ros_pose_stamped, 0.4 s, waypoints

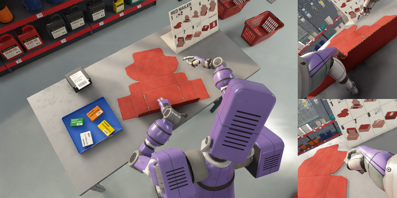R 687 -201 43, 0 79 -61, 98 -14 -17, 0, tips 33 78 94, 29 110 121, 5 40 64, -10 37 59. L 434 37 20, 6 0 -100, -100 6 -6, 96, tips 15 12 123, 21 -105 124, 4 -105 126, -13 -107 122. Base. Camera -12 344 1235, 40 -17 -90, -28 -96 6
right_pose: {position: {x: 0.6869, y: -0.2005, z: 0.0426}, orientation: {x: -0.701, y: -0.560, z: -0.275, w: 0.344}}
right_gripper: {position: 0.0000}
right_thumb: {thumb_x: 0.0331, thumb_y: 0.0776, thumb_z: 0.0940}
right_index: {index_x: 0.0287, index_y: 0.1101, index_z: 0.1215}
right_middle: {middle_x: 0.0053, middle_y: 0.0403, middle_z: 0.0639}
right_ring: {ring_x: -0.0099, ring_y: 0.0374, ring_z: 0.0590}
left_pose: {position: {x: 0.4340, y: 0.0369, z: 0.0198}, orientation: {x: -0.684, y: 0.729, z: -0.021, w: 0.019}}
left_gripper: {position: 0.0960}
left_thumb: {thumb_x: 0.0151, thumb_y: 0.0124, thumb_z: 0.1229}
left_index: {index_x: 0.0214, index_y: -0.1053, index_z: 0.1244}
left_middle: {middle_x: 0.0043, middle_y: -0.1052, middle_z: 0.1260}
left_ring: {ring_x: -0.0125, ring_y: -0.1066, ring_z: 0.1217}
base: {forward: 0.0000, left: 0.0000, turn_left: 0.000}

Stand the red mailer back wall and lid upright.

right_pose: {position: {x: 0.6730, y: -0.1997, z: 0.0715}, orientation: {x: -0.715, y: -0.385, z: -0.263, w: 0.521}}
right_index: {index_x: 0.0295, index_y: 0.1102, index_z: 0.1215}
right_middle: {middle_x: 0.0054, middle_y: 0.0404, middle_z: 0.0643}
right_ring: {ring_x: -0.0099, ring_y: 0.0372, ring_z: 0.0592}
left_pose: {position: {x: 0.4312, y: 0.0101, z: 0.0177}, orientation: {x: -0.708, y: 0.704, z: -0.033, w: 0.030}}
left_thumb: {thumb_x: 0.0150, thumb_y: 0.0120, thumb_z: 0.1229}
left_index: {index_x: 0.0214, index_y: -0.1049, index_z: 0.1246}
left_middle: {middle_x: 0.0043, middle_y: -0.1057, middle_z: 0.1259}
base: {forward: 0.0001, left: 0.0000, turn_left: 0.000}
